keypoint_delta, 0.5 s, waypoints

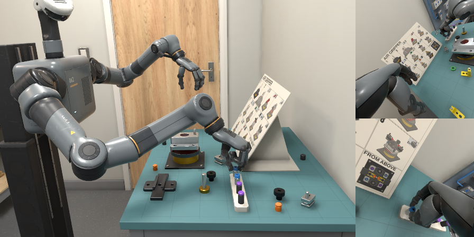R 158 417 845, 0 100 -1, 94 0 -35, 2, tips 15 32 123, 24 57 125, 6 44 69, -13 41 61. L 40 245 1339, 0 100 0, -86 0 50, 60, tips 17 -8 124, 27 -84 125, 6 -85 125, -16 -85 121. Base. Camera 467, -2 28 96, 100 6 0

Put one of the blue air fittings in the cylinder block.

R501495501504499499495499502t504508498i499492497m500501496r500501497 L500500500504500498497500502t500500500i501499500m500499500r500500500 B500500500
